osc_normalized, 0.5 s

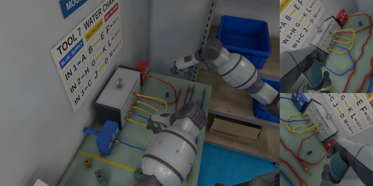R 537 -455 154, 13 -29 -95, 92 39 1, 12, tips 24 35 133, 26 81 135, 9 54 93. L 480 -16 153, 8 24 -97, -95 30 -1, 12, tips 24 -35 133, 26 -81 136, 9 -54 93. Base. Camera 304 451 961, 33 -60 -73, -87 -49 0

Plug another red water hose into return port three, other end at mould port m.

[0.000, 0.000, 0.000, 0.000, 0.000, 0.000, 0.79, 0.000, 0.000, 0.000, 0.000, 0.000, 0.000, 0.000, 0.000, 0.000, 0.000, 0.000, 0.000, 0.000, 0.000, 0.000, 0.78, 0.000, 0.000, 0.000, 0.000, 0.000, 0.000, 0.000, 0.000, 0.000, 0.044, -0.126, 0.150]
